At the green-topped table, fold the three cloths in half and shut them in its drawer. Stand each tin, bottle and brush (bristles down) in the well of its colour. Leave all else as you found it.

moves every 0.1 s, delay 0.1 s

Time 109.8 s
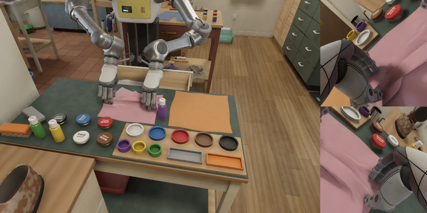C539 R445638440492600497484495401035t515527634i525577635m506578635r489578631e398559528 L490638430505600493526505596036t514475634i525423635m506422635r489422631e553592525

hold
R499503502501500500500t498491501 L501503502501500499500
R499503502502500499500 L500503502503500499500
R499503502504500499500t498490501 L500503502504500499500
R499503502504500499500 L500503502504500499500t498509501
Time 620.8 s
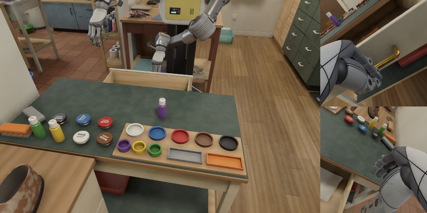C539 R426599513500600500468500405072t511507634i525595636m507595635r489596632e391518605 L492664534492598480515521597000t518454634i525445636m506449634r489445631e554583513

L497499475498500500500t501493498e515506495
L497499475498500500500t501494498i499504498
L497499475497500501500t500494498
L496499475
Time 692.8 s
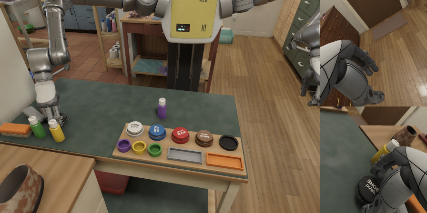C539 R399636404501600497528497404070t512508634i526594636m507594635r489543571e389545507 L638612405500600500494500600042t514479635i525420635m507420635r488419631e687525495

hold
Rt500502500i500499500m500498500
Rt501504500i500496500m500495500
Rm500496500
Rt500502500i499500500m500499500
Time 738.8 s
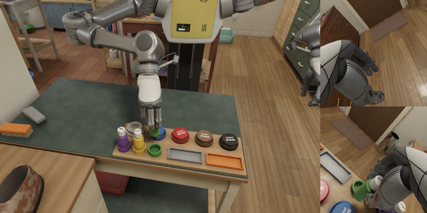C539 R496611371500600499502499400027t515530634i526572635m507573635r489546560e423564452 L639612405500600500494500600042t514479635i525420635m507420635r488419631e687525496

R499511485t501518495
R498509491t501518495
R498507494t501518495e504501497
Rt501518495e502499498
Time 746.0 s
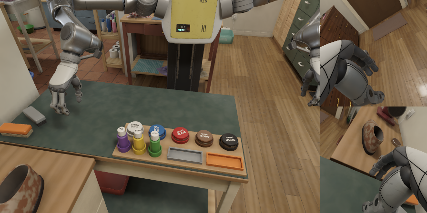C539 R421612394499600499460498408058t513514634i526588635m507588635r489543571e391549498 L638612405500600500494500600042t514479635i525420635m507420635r488419631e687526496

R456508514500507500500
R459509513500507500500
R460509513500506500500
R461509513500506501500
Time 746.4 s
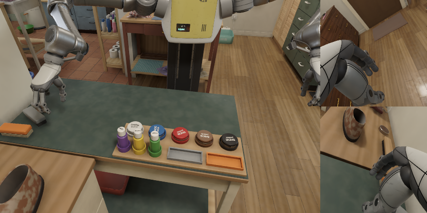C539 R404615399499600499452499412058t513514634i526588635m507588635r489543571e389545506 L638612405500600500494500600042t514479635i525420635m507420635r488419631e687525495

R461509512499505501500
R462510512499505500500
R462511512500505500500
R464511510500505500500
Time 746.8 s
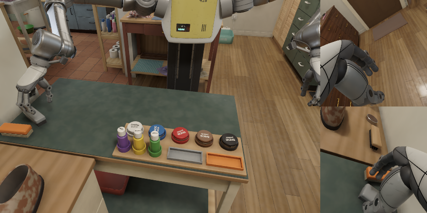C539 R386620404499600498445498417058t513514634i526588635m507588635r489543571e388544512 L638612405500600500494500600042t514479634i525420635m507420635r488419631e687525495

R472513508500504501500
R482515506
R492518504
R498518502499501500500
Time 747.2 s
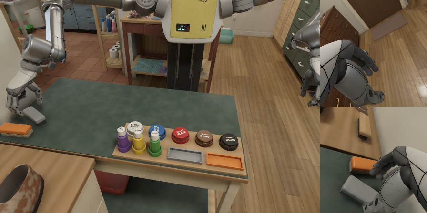C539 R373626407499600499440499420058t513514634i526588635m507588635r489543571e388545513 L638612405500600500494500600042t514479635i525420635m507420635r488419631e687525495

R500516501
R500512501
R501507501
hold
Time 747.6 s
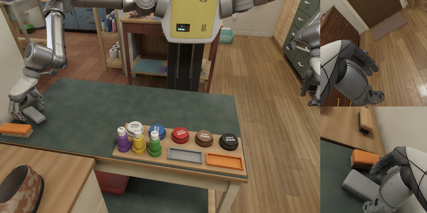C539 R372633407499600498439498420058t513514634i526588635m507588635r489543571e388549512 L638612405500600500494500600042t514479635i525420635m507420635r488419631e687525495

hold
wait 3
R501498500
hold
hold
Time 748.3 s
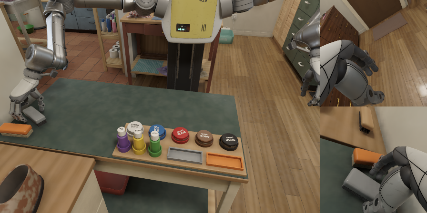C539 R373634407499600498439498420058t513514634i526588635m507588635r489543571e388550512 L638612405500600500494500600042t514479634i525420635m507420635r488419631e687525495

hold
R501499502t501504500i500496500m500496500
R502499502t500503500i499499500m500499500
Rt501509499i499496499m500496499r500500499
Rt500502500i500498500m500498500r500500501
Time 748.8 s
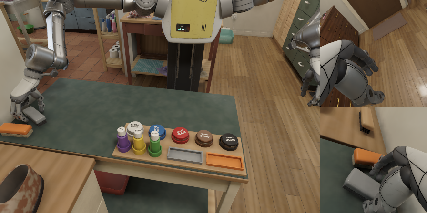C539 R373634407499600498439498420054t513516634i526586635m507586635r489543571e388550512 L638612405500600500494500600042t514479635i525420635m507420635r488419631e687525495

Rt501504500i500495500m500495500r500500501
Rt500503501i500496501m500496501
Ri500495500m500495500
Rt500503500i500498500m500498500r500500499
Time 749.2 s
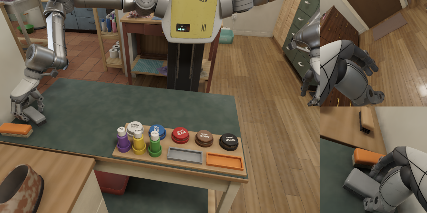C539 R373634407499600498439498420043t514522634i525581636m507581636r489543572e388550512 L638612405500600500494500600042t514479635i525420635m507420635r488419631e687525495

Rt501511498i500494499m500495499r500500497
Rt501512497m500495498
Rt501516496i499492498m500492497r500500497
Rt501516496i499491498m500491497r500500497
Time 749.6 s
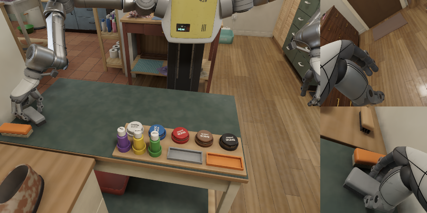C539 R373634407499600498439498420036t515526634i526578635m507578635r489543569e388550512 L638612405500600500494500600042t514479635i525420635m507420635r488419631e687525495

Rt501518496i499490498m499490498r500500497
Rt501518496r500500497
Rt501518496r500500497
Rt501518495r500501497
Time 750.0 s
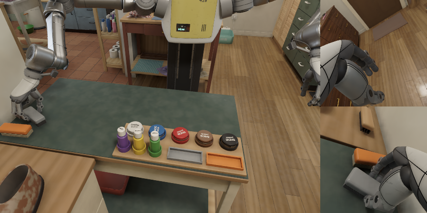C539 R373634407499600498439498420035t515526634i525577635m506577635r489543565e388550512 L638612405500600500494500600042t514479635i525420635m507420635r488419631e687525495

Rt501518495r500501497
Rt501518495m500491497
R500497501t501518495r500501498
R501493501t501518495
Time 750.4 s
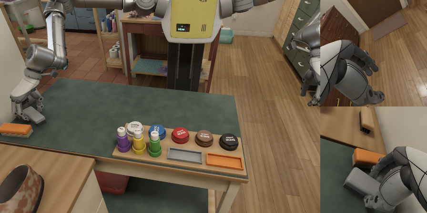C539 R373634407499600498439498420035t515526634i525577635m507577635r489544562e388550512 L638612405500600500494500600042t514479634i525420635m507420635r488419631e687525495

R502487501t501518495r500501499
R505482501t501518495r499502499
R510480500500499500500t501518495
R524480496501497500500t501518495e502490496
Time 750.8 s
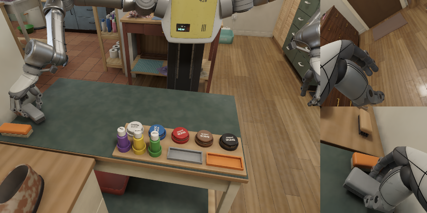C539 R374629407499600498439498420035t515526634i525577635m507577635r489546560e388547513 L638612405500600500494500600042t514479634i525420635m507420635r488419631e687525495

R538480493500495500500t501518495
R545485493500495500500t501518495
R547490493500495500500t500518496
R547493493500494500500t500518496
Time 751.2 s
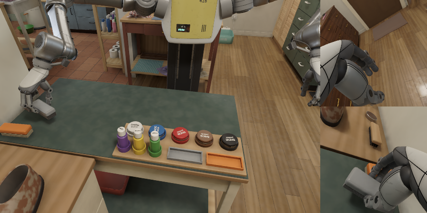C539 R390622405499600498445498417035t515526633i526577635m507577635r488547560e388544512 L638612405500600500494500600042t514479634i525420635m507420635r488419631e687526496

R546494494501494500500t500518496
R547495494501494499500t500518495
R548496493500494499500t500518495
R549496493500493500500t500518495
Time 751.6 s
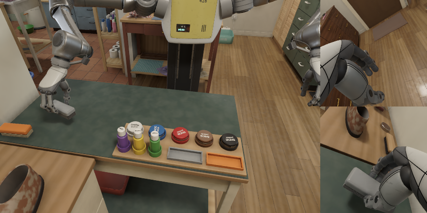C539 R410620402499600499452498412035t515526634i525577635m507577635r488547560e389547507 L638612405500600500494500600042t514479634i525420635m507420635r488419631e687526496

R549496493500493500500t500518495
R550496493500493500500t500518495
R550497493500494499500t500518495e508511473
R550497493500494499500t500518495
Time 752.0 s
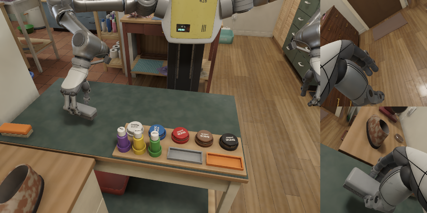C539 R428619399499600498460498408035t515526634i526577635m507577635r488547560e391553498 L638612405500600500494500600042t514479635i525420635m507420635r488419631e687526496

R550498494500494500500t500518495
R549499494500494500500t500518495
R549498493500495500500t500518495
R549498493500495500500t500518496
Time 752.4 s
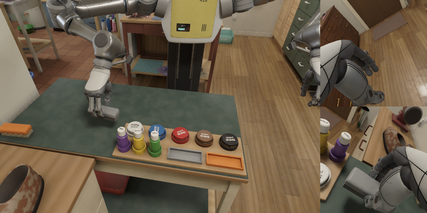C539 R452618395499600498469498405035t515526633i526577635m507577635r488547560e396558486 L638612405500600500494500600042t514479635i525420635m507420635r488419631e687525495

R549499493500495499500t500518496e522513465
R550499493500496499500t500518496e524511465
R550499493500496500500t500518495e528513464
R550499492500495500500t500518495e530512465
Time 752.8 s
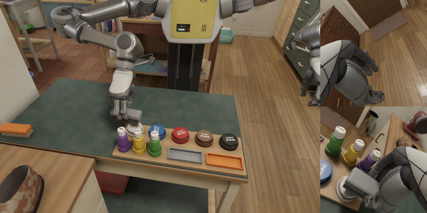C539 R473618392500600498475498403035t515526634i526577635m507577635r488547560e405564472 L638612405500600500494500600042t514479635i525420635m507420635r488419631e687525496

R550500492500495500500t500518495e532511466
R549498492499496499500t500518495e533509468
R548498492499497499500t500518495
R545499492t500518495
